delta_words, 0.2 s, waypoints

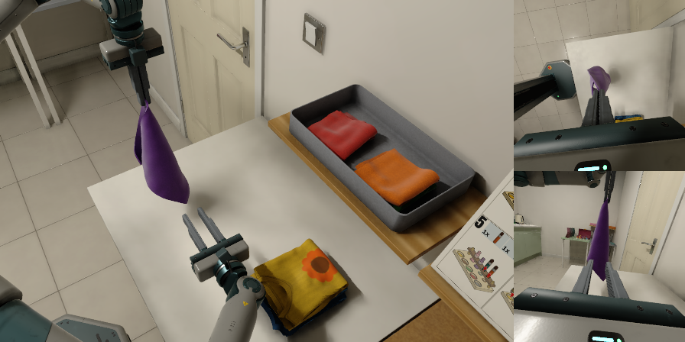R -155 894 688, -51 3 86, 86 0 51, 29. L -278 688 896, 0 100 0, 84 0 54, 3. Base. Camera 1115, 0 73 69, 100 0 0

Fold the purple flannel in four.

R right 1 tipaway 0 L right 1 near 1 tipaway 0 close 3 B500500500
